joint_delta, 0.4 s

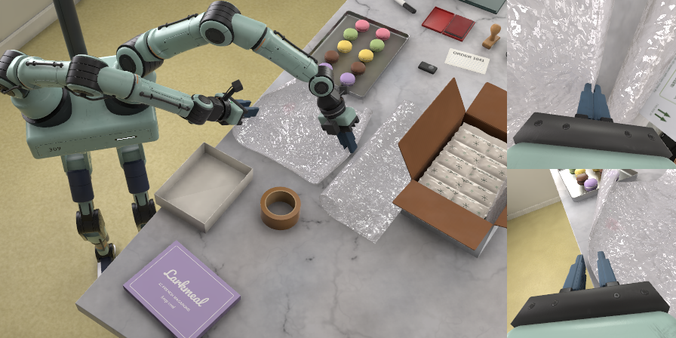R joints -52 71 18 76 41 27 83, 121 462 932, -41 71 -57, 87 50 0, 25. L joints 42 28 -23 77 23 30 -122, 322 706 935, 35 35 -87, 62 61 50, 4. Torso joints 338. Camera 1448 194 2392, -60 13 -79, 20 98 0

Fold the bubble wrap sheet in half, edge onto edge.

R498502497498499502503501 L503494505518503489493499
